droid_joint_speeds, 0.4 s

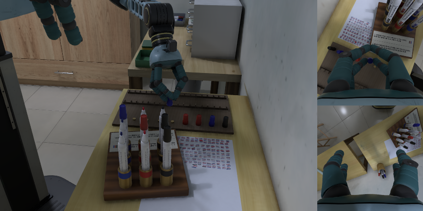R joints 92 37 -66 78 86 -115 -49, 536 -220 1138, 0 0 -100, 0 100 0, 112, tips 19 -66 131, 19 66 131, -19 66 131, -19 -66 131. L joints 9 56 -28 116 56 -56 85, 478 208 866, 44 -38 -81, -66 -75 0, 0, tips 19 6 130, 19 -6 130, -19 -13 131, -19 14 131. Torso joints 723. Base. Camera 822 -383 1241, -47 72 -51, 84 55 0

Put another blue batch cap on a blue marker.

[0.00, 0.00, 0.00, 0.00, 0.00, 0.00, 0.00, 0.00, 0.000, 0.000, 0.000, 0.000, 0.000, 0.000, 0.000, 0.000, 0.000, 0.000, 0.000, 0.000, 0.59, -0.51, -0.31, 0.27, -0.40, -0.75, 0.67, 1.00, 0.000, 0.000, 0.000, 0.000, 0.000, 0.000, 0.000, 0.000, 0.000, 0.000, 0.000, 0.000, 0.002, 0.000, 0.000, 0.000]
